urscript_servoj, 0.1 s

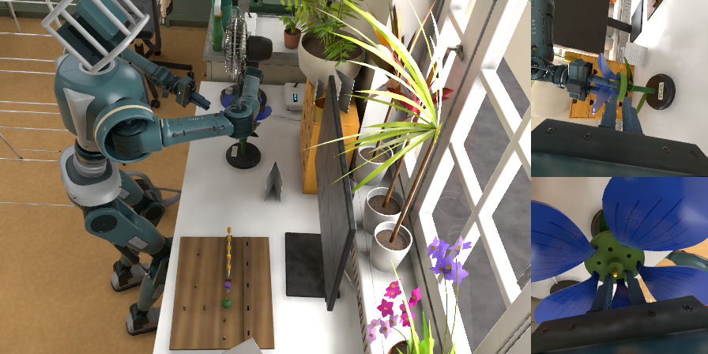R joints 89 13 -99 73 -75 72 125, 499 21 929, -10 24 -97, -92 -39 0, 24. L joints 26 69 -60 128 -147 3 -69, 401 109 946, 54 -80 -24, -14 20 -97, 11. Torso joints 405. Base. Camera -127 -1315 2111, 35 61 -71, 89 -44 6
servoj([1.5620, 0.2197, -1.7237, 1.2776, -1.3163, 1.2645, 2.1746]) # right
rq_move(199) # right
servoj([0.4465, 1.1977, -1.0438, 2.2304, -2.5573, 0.0454, -1.2023]) # left
rq_move(229) # left
set_torso([0.405])
set_base([0.000, 0.000, 0.0000])

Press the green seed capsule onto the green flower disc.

servoj([1.5760, 0.2230, -1.7158, 1.2762, -1.3061, 1.2797, 2.1717]) # right
set_base([0.000, 0.000, -0.0002])
